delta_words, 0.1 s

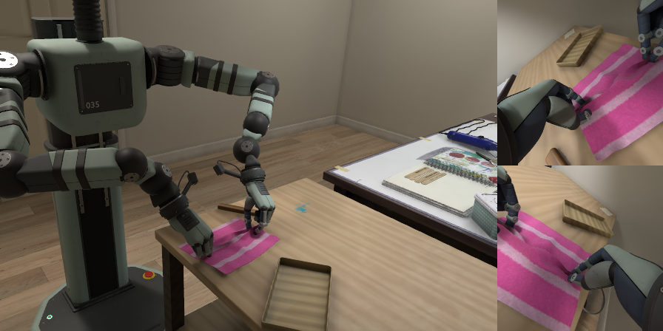R -66 532 744, 21 95 21, 68 1 -73, 0, tips 13 32 105, 15 43 105, 5 38 53, -8 36 47. L 36 534 853, -21 96 -20, -70 0 72, 2, tips 14 -31 102, 14 -53 103, 5 -37 58, -8 -34 52. Camera 544, 2 39 92, 100 -5 0

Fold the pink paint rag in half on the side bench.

R up 4 near 1 tipaway 0t501520492i503482492m500500500r500500500 L right 2 up 8 tipaway 0 open 9t499509503i499494502m500500502r500500502
